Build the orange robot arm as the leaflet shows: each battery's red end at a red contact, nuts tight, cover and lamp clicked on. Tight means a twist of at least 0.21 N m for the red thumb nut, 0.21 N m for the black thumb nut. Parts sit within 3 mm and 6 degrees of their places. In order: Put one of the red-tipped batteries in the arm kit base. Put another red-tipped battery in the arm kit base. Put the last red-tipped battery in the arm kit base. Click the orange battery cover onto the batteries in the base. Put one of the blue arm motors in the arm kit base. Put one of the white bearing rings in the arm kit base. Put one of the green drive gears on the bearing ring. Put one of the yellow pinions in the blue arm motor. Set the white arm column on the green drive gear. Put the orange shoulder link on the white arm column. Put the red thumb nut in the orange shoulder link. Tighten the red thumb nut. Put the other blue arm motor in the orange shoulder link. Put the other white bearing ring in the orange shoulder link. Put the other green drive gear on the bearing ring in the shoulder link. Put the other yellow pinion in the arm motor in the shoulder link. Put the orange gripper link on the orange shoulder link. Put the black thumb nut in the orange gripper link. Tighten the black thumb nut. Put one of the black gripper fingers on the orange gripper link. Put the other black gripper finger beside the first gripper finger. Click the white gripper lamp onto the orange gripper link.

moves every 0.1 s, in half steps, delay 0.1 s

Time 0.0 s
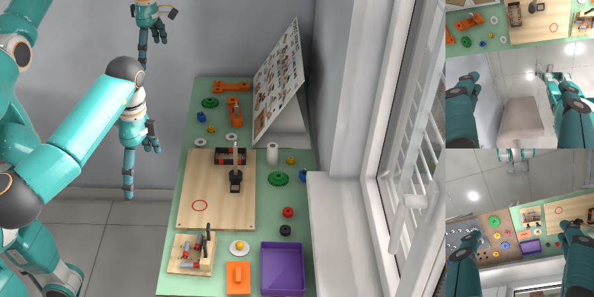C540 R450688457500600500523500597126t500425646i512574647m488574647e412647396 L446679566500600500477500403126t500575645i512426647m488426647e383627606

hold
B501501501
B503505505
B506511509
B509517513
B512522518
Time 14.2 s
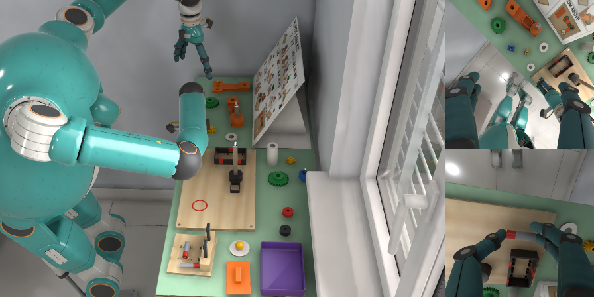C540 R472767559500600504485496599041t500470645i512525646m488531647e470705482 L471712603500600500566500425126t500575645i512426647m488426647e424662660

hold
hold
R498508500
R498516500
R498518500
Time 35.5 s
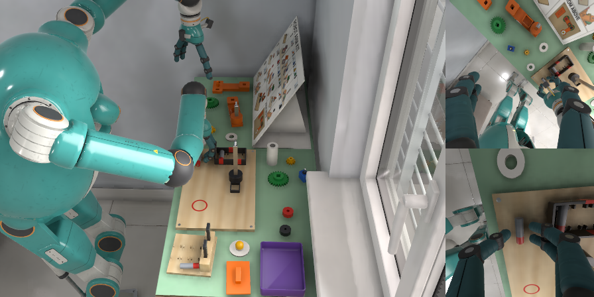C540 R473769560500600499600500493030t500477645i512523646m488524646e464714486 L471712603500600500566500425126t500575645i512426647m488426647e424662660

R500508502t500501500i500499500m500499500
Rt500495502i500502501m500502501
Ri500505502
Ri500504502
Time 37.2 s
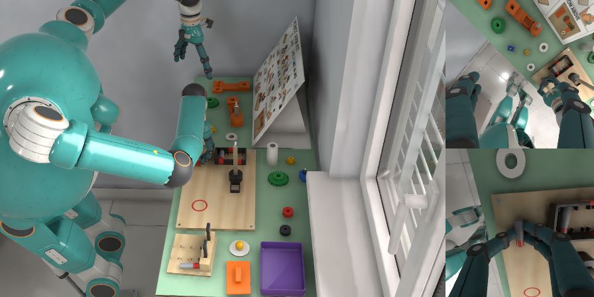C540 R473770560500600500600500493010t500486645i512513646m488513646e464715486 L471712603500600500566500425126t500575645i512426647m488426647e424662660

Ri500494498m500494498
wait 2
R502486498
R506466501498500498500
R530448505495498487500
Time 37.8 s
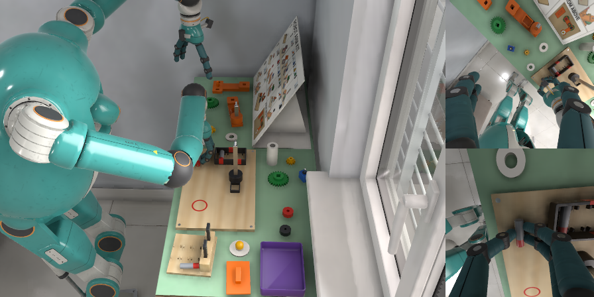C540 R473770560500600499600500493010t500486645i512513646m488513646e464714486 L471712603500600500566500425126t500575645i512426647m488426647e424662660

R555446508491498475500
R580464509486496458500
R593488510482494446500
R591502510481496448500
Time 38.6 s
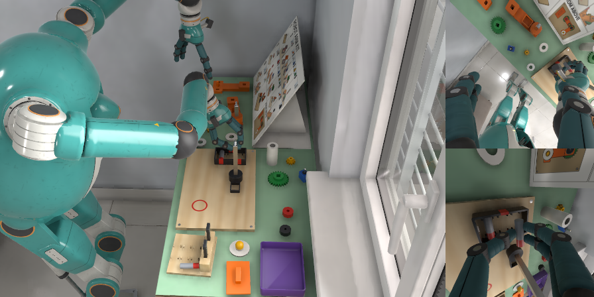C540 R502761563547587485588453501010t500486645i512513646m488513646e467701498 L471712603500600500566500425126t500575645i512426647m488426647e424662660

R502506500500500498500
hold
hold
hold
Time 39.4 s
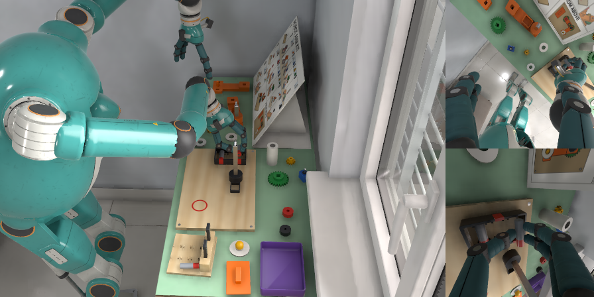C540 R504764563549585484587450502010t500486645i512513646m488513646e466702499 L471712603500600500566500425126t500575645i512426647m488426647e424662660

R500508502
R502508504
R500508502502502500500
R498506500506500501500
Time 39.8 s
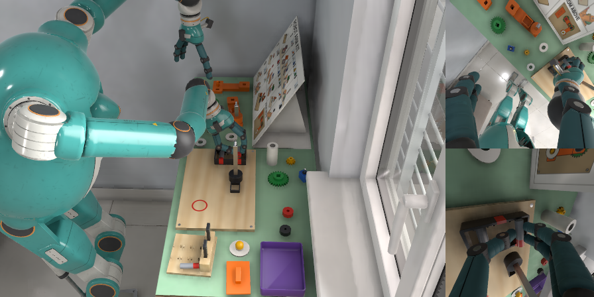C540 R504766563549585484587450502010t500486645i512513646m488513646e465703500 L471712603500600500566500425126t500575645i512426647m488426647e424662660

R498506498512500499500
R498510496516500500500
R500510496518500500500
R502506496516500498500
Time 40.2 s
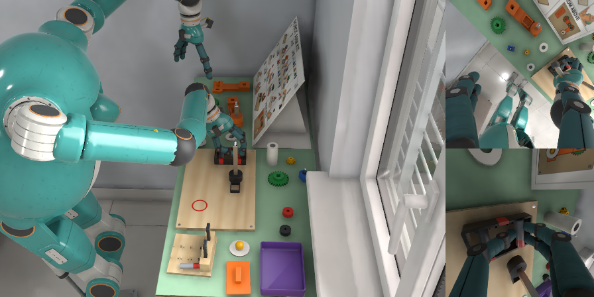C540 R503768563549587492587450497010t500486645i512513646m488513646e466705495 L471712603500600500566500425126t500575645i512426647m488426647e424662660

R500506498510500499500
hold
R500500500
hold
hold
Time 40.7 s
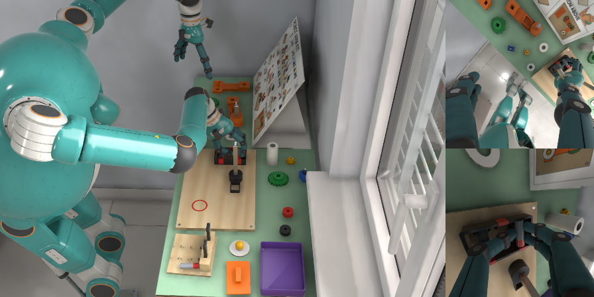C540 R503769563550587497586450494010t500486645i512513646m488513646e466707491 L471712603500600500566500425126t500575645i512426647m488426647e424662660

hold
Rt500504499i500496499m500496499
Rt500499500i500499500m500499500
Rt500499500i500502500m500502500
Rt500498500i500503500m500503500
Rt500498500i500503500m500503500
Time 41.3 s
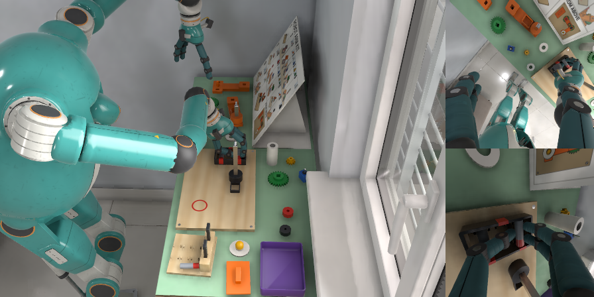C540 R503769563550587497586450494012t500484646i512514647m488514647e466707491 L471712603500600500566500425126t500575645i512426647m488426647e424662660

hold
Ri500502500
Ri500502500
Ri500502500
Rt500499499i500502500m500502500
hold
Rt500499500
R500482498
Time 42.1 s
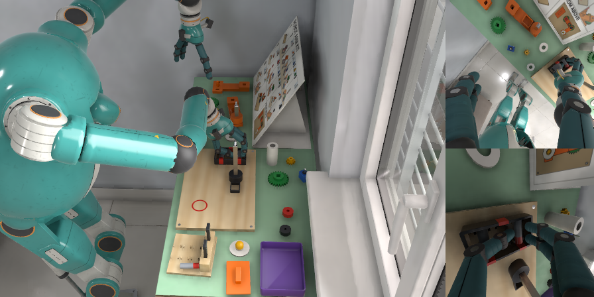C540 R503769563550587497586450494017t500482645i512517646m488516646e466707491 L471712603500600500566500425126t500575645i512426647m488426647e424662660

R500452498e515474494
R500422500e521458494
R498404502e521452496
R498394502500496502500e521448494
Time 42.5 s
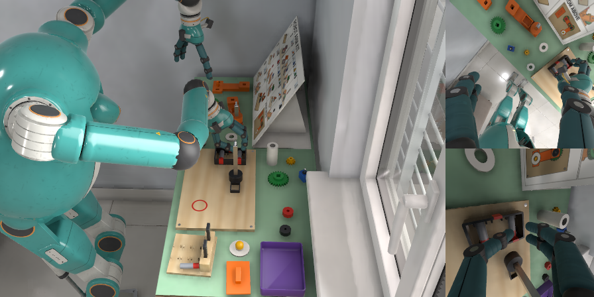C540 R503759563550587497586450494019t500482645i512517646m488518646e469703490 L471712603500600500566500425126t500575645i512426647m488426647e424662660

R502396500500488504500e519446490
R499398488499480506500e521448474
R491406469499474508500e521454452
R484436444499470510500e516472425
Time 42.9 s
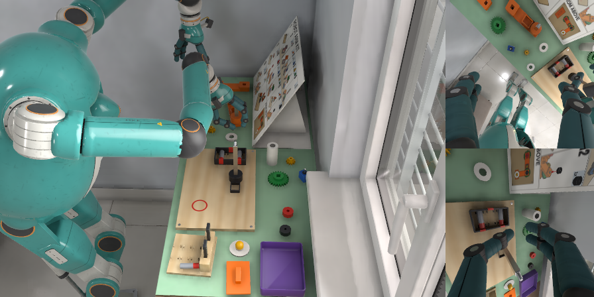C540 R503736562548588502588452501019t500482645i512518646m488518646e474691486 L471712603500600500566500425126t500575645i512426647m488426647e424661660

R476472419499466512500e509492398
R472504402497462514500e499508381
R471522398495460513500e487514378
R470526402495458513500e478508383
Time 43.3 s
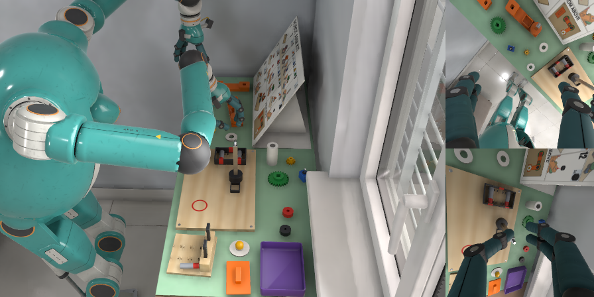C540 R498729546539591511588459525019t500482645i512518646m488518646e476688466 L471713603500600500566500425126t500575645i512426647m488426647e424662660

R470530402495456513500
R472530402493456513500
R470526400491454513500
R470524402489452513500
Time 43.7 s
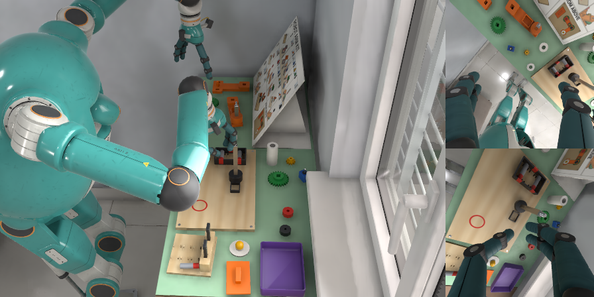C540 R492734525526595518578469554019t500482645i512518646m488518646e470690441 L471712603500600500566500425126t500575645i512426647m488426647e424662660

R472524404489452513500
R472526404487454511500
R470526402487454509500
R468526402487456509500
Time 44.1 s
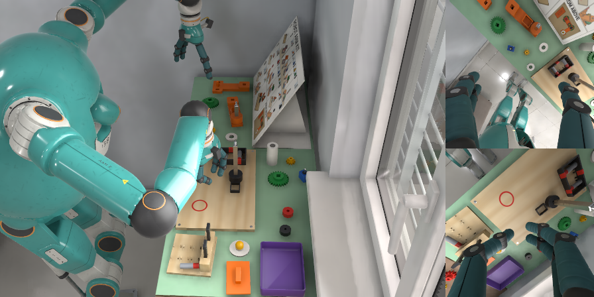C540 R485740503512598516556480580019t500482645i512518646m488518646e460687422 L471712603500600500566500425126t500575645i512426647m488426647e424662660

R468526402487456507500
R468526404487458505500
R466524404487462505500
R468526408488466503500
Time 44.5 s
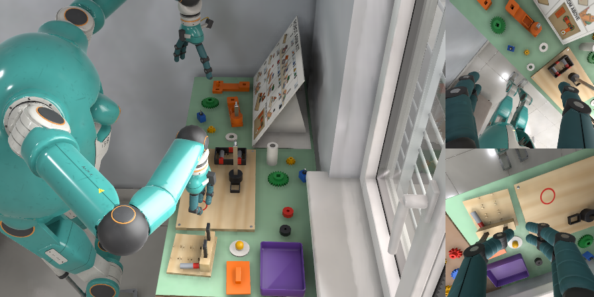C540 R478746482503600509528490595019t500482645i512518646m488518646e447682408 L471712603500600500566500425126t500575645i512426647m488426647e424662660

R469532410490468501500
R474542423492474501500e451476471
R482552444494480501500e471492485
R492554465494488499500e488508495
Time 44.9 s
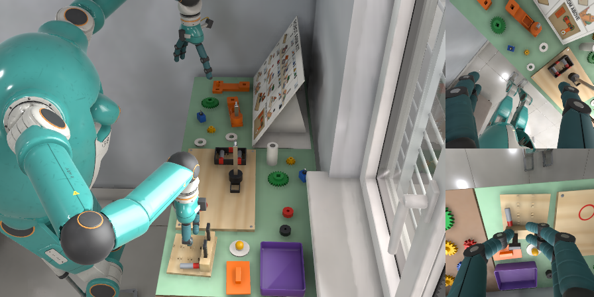C540 R472753463500600502506498600019t500482645i512518646m488518646e435675399 L470712603500600500566500425126t500575645i512426647m488426647e424662660

R496550483
R499534494500498500500
hold
hold
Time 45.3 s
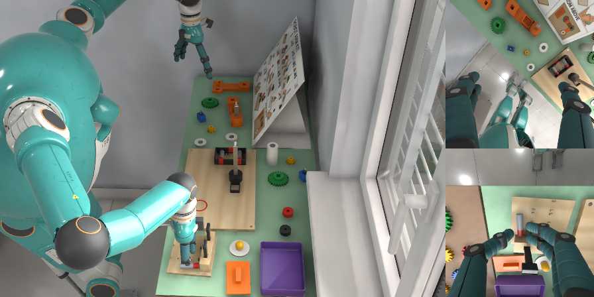C540 R470763458500600500500500600019t500482645i512518646m488518646e433678398 L471712603500600500566500425126t500575645i512426647m488426647e424662660

hold
hold
hold
R502516498t500499500
R502530498
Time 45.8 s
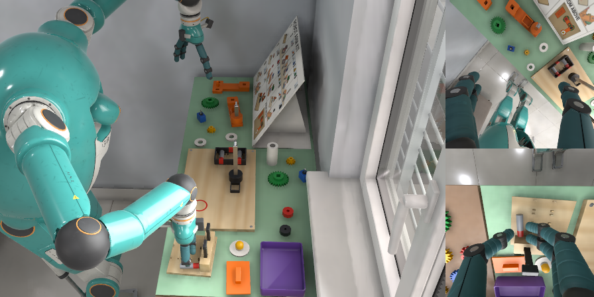C540 R470763458500600500499500600019t500482645i512518646m488518646e433678398 L471712603500600500566500425126t500575645i512426647m488426647e424662660

R502534498
R502526500
R500520500
R500514500
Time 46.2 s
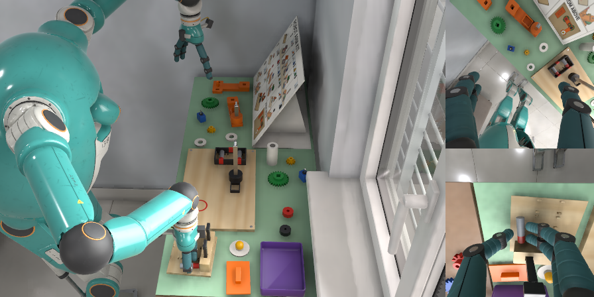C540 R471770458500600500499500600020t500481645i512518646m488518646e434682399 L471712603500600500566500425126t500575645i512426647m488426647e424662660

R500510500
R500506500
hold
R500502500
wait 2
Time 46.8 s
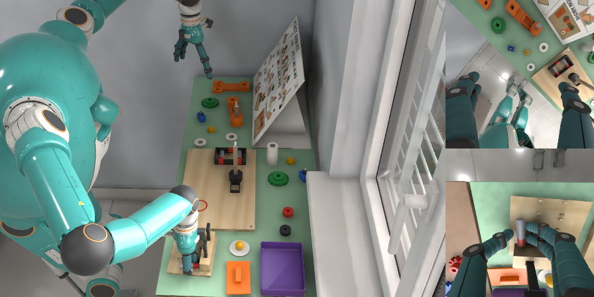C540 R471772458500600501499499600019t500481645i512517646m488517646e434683399 L471712603500600500566500425126t500575645i512426647m488426647e424662660

Rt500505500i500496500m500496500
hold
Rt500505500m500496500
Rt500500499i500496500m500496500
Rt500499499i500496500m500496500
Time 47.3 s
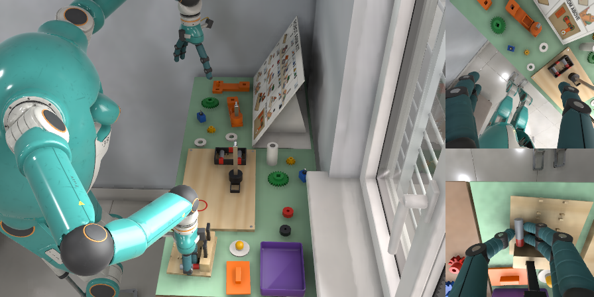C540 R471772458500600500499500600014t500483646i512514646m488514646e434683399 L471712603500600500566500425126t500575645i512426647m488426647e424662660

Ri500496500m500496500
Ri500496500m500496500
Ri500496500m500495500
Ri500495500
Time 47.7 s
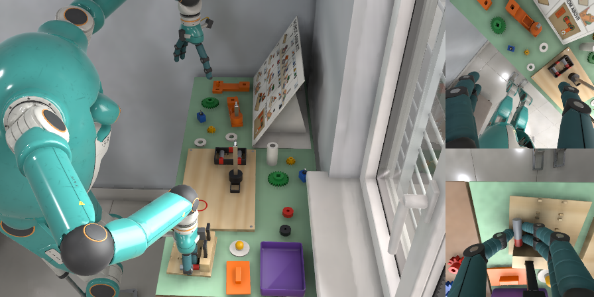C540 R471771458500600501499499600013t500481646i512511647m488511647e434683399 L471712603500600500566500425126t500575645i512426647m488426647e424662660

Rt500503499i500499499m500499499
Rt500507498i500497499m500498499
Rt500510496i500496497m500496497
Rt500509497i500495498m500495498
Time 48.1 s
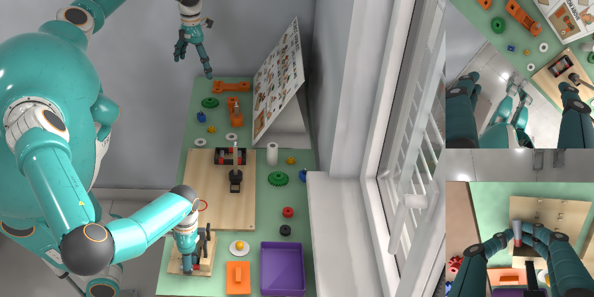C540 R471771458500600501499499600011t500482645i512510646m488510646e434683399 L471712603500600500566500425126t500575645i512426647m488426647e424662660

Rt500509497i500494498m500494498
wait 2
R500486500
R500464500
R502436502
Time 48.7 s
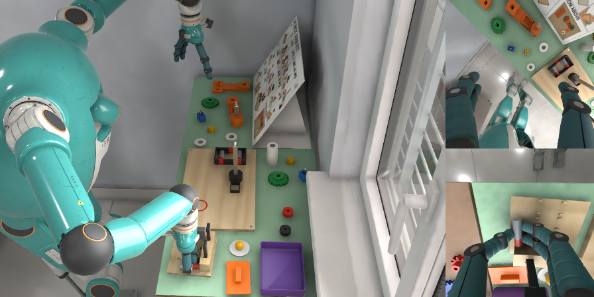C540 R471769457500600500499500600010t500483645i512510646m488510646e434683399 L471712603500600500566500425126t500575645i512426647m488426647e424662660

R503418506500498500500
R506410521500490502500
R510412539500480504500
R517434566500474504500
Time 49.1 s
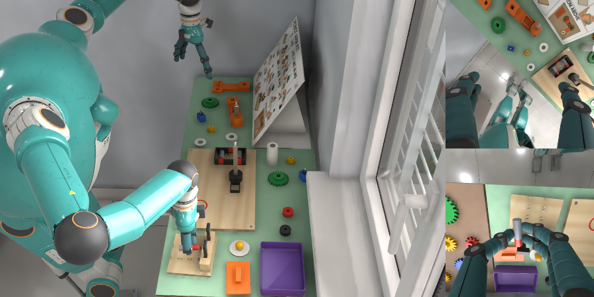C540 R472752461500600500494500600010t500483645i512510646m488510646e434675398 L470712603500600500566500425126t500575645i512426647m488426647e424661660

R521460589500470504500
R526478599500466504500e589534568
R531482604500464504500
R531482604497462506500
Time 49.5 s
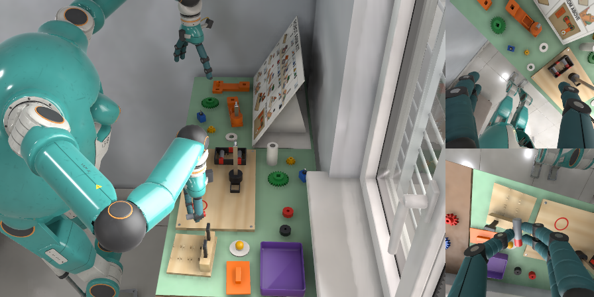C540 R476743480497600500471499596010t500483645i512510646m488510646e448679408 L471712603500600500566500425126t500575645i512426647m488426647e424662660

R529484604497460506500
R531484604498456504500
R531484604498456502500
R529484604498456502500
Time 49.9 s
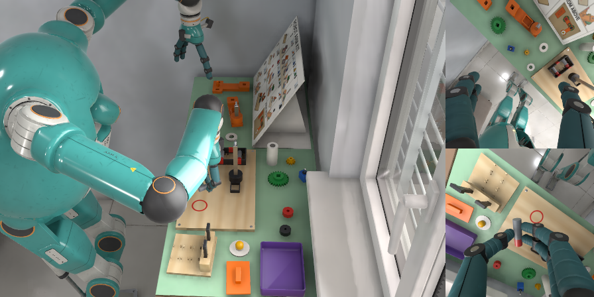C540 R483740502493600496443500582010t500483645i512510646m488510646e466684430 L471712603500600500566500425126t500575645i512426647m488426647e424662660

R527486605498456504500
R527486605496456504500
R525486605496456502500
R525486605498458502500
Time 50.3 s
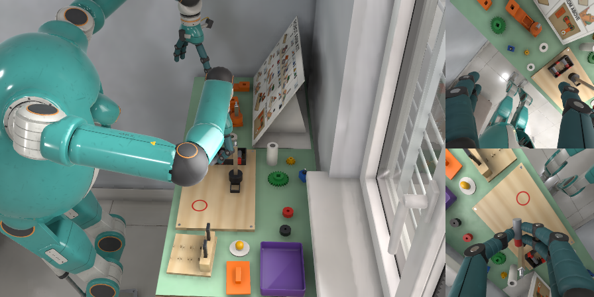C540 R489736525493599490419500559010t500483645i512510646m488510646e475683455 L471712603500600500566500425126t500575645i512426647m488426647e424662660

R525486605498458502500e507474619
R525486605496460500500
R523490605496464498500
R522516599498466500500
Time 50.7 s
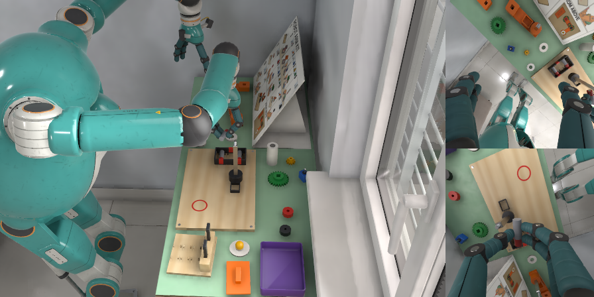C540 R494733548495599485405500531010t500483645i512510646m488510646e477678481 L471712603500600500566500425126t500575645i512426647m488426647e424662660

R521544585498468500500
R513574552498474498500
R506592523500478498500
R504592504500488498500
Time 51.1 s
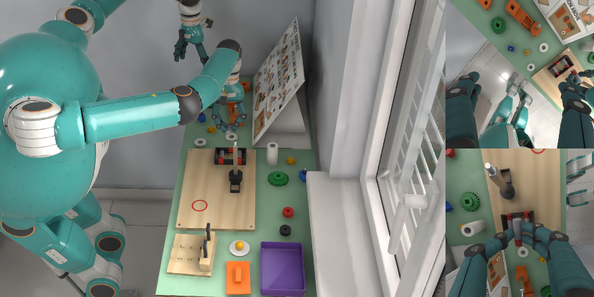C540 R497745563498598482400500510010t500483645i512510646m488510646e470680504 L471712603500600500566500425126t500575645i512426647m488426647e424662660

R502578500500496498500
R500564498
R500546498
R502524500
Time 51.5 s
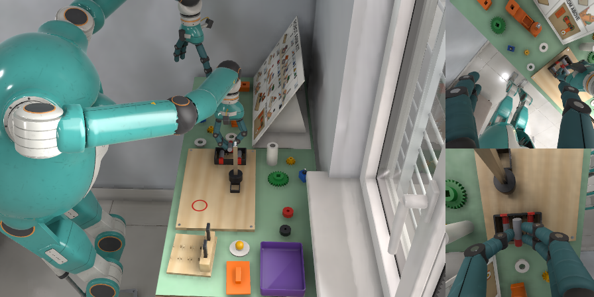C540 R497761563499598482400500506010t500483645i512510646m488510646e467690507 L471712603500600500566500425126t500575645i512426647m488426647e424662660

R500508500
hold
hold
hold
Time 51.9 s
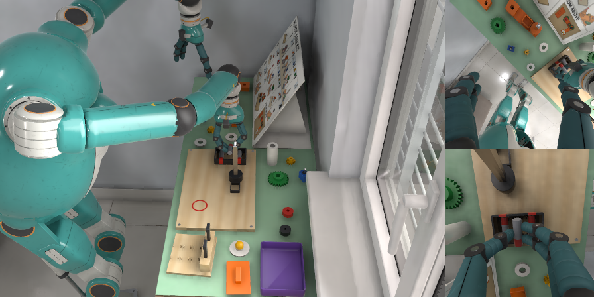C540 R497762563499598482400500506010t500483645i512510646m488510646e466691507 L471712603500600500566500425126t500575645i512426647m488426647e424662660

R500504500502498500500
R500508498504498500500
R500510498
R502508500
R500508502
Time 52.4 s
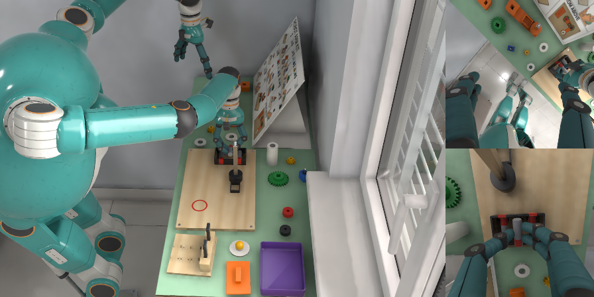C540 R497764563499599484400500505010t500483645i512510646m488510646e467692506 L471712603500600500566500425126t500575645i512426647m488426647e424662660

R500508502
R498508500502500500500
R498508500506500501500
R500510498512500499500e514502467
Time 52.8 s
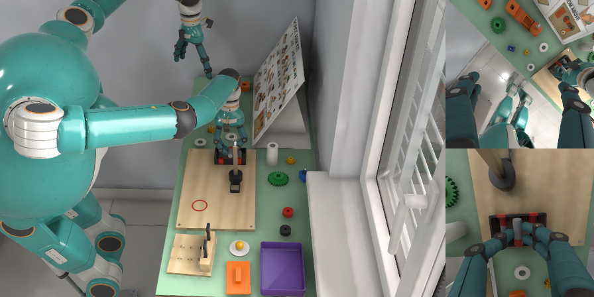C540 R497766563499599484400500505010t500483645i512510646m488510646e466693506 L471712603500600500566500425126t500575645i512426647m488426647e424662660

R500510496518500498500
R500508496518500498500
R500506496516500500500
Rt500507498i500493497m500493497
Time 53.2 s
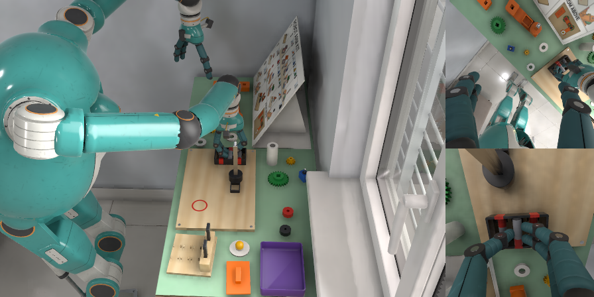C540 R497768563500600496400500505010t500483645i512510647m488510646e469695497 L471712603500600500566500425126t500575645i512426647m488426647e424662660

hold
R498500500
hold
hold
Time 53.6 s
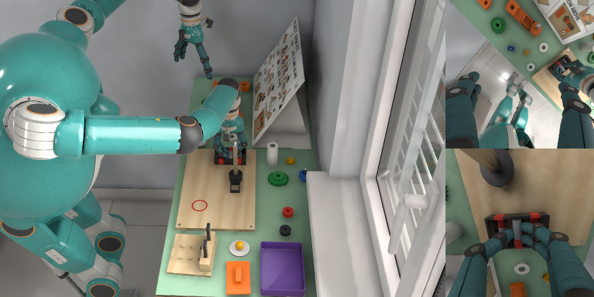C540 R497768563500600499400500505010t500483645i512510646m488510646e470695495 L471712603500600500566500425126t500575645i512426647m488426647e424662660

hold
hold
Rt500504499i500497499m500497499
Rt500501500i500499500m500499500
Rt500499500i500502500m500502500
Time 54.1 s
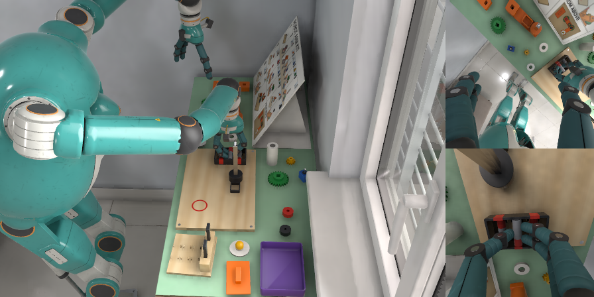C540 R497768562500600499400500505010t500482646i512510646m488510646e470695495 L471712603500600500566500425126t500575645i512426647m488426647e424662660

Rt500497500i500503500m500503500
Ri500503500m500503500
Ri500505500m500505500
Rt500502500i500505500
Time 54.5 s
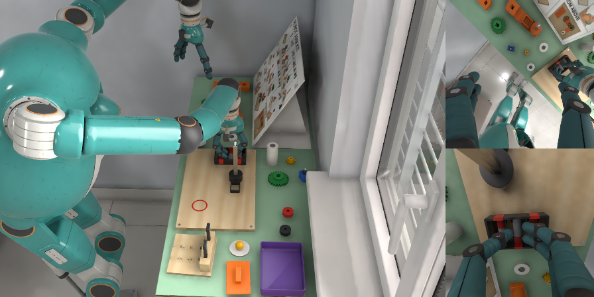C540 R497768562500600499400500505016t500480646i512513646m488513646e470695495 L471712603500600500566500425126t500575645i512426647m488426647e424662660

hold
Rm500502500
hold
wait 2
R500484500i500502501
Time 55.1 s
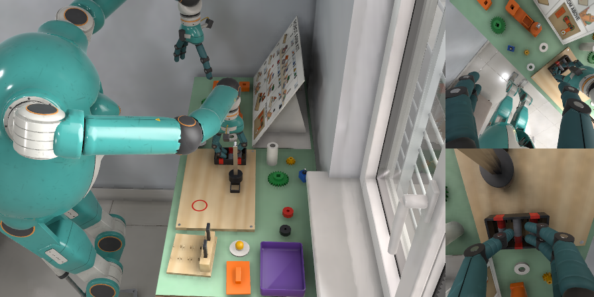C540 R497768562500600499400500505017t500482646i512516646m488516646e470695495 L471712603500600500566500425126t500575645i512426647m488426647e424662660

R500454500m500502501
R500422498i500501500m500501500
R500400498
R502392498
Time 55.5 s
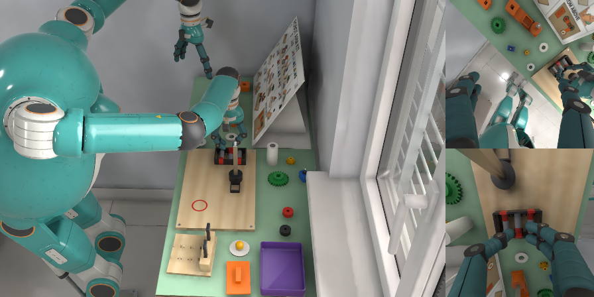C540 R497756562500600499400500505018t500482646i512518647m488517647e472691493 L471712603500600500566500425126t500575645i512426647m488426647e424662660

R502392500
R501400488e512442483
R502410464500498500500
R503440436
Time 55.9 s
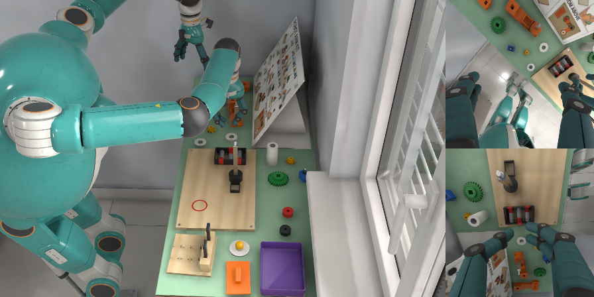C540 R497733560500600500400500505018t500482646i512518646m488517646e475679490 L471712603500600500566500425126t500575645i512426647m488426647e424662660

R503478412
R503512400
R503524396500498502500
R503528396
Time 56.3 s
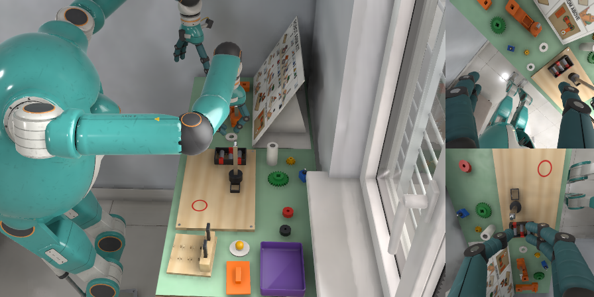C540 R498730541501600500400501504018t500482646i512518646m488517646e477677472 L471712603500600500566500425126t500575645i512426647m488426647e424662660

R503528396e484508402
R505528394
R507528396500498500500
R505530396
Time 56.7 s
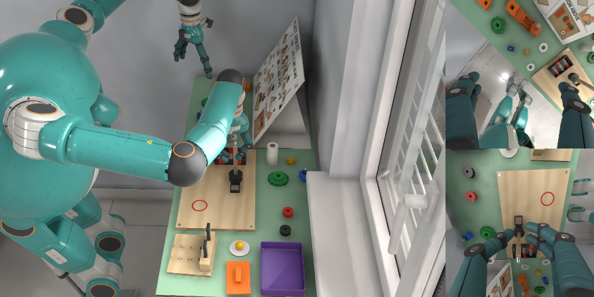C540 R499736518500600500400500503018t500482646i512518646m488517646e475679450 L471712603500600500566500425126t500575645i512426647m488426647e424661660

R505526396
R503524400
R503524400500498500500
R503526400
